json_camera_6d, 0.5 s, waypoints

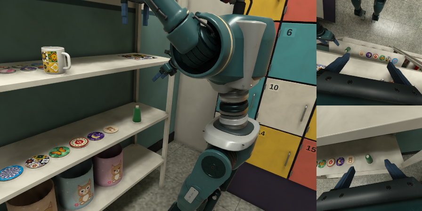R 3 -162 1199, -63 51 58, 52 -27 81, 86. L -92 -342 836, -7 93 36, -60 25 -76, 110. Camera 1302, 7 -93 -36
{"right": {"position": [0.003, -0.162, 1.199], "rotation": [-0.571, -0.815, 0.097, 0.523, -0.270, 0.808], "gripper": 0.086}, "left": {"position": [-0.092, -0.342, 0.836], "rotation": [0.795, 0.270, -0.543, -0.603, 0.253, -0.757], "gripper": 0.110}}

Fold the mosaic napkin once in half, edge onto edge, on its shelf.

{"right": {"position": [0.011, -0.281, 1.183], "rotation": [-0.599, -0.785, 0.157, 0.555, -0.266, 0.788], "gripper": 0.090}, "left": {"position": [-0.092, -0.342, 0.836], "rotation": [0.795, 0.271, -0.543, -0.603, 0.252, -0.757], "gripper": 0.110}}
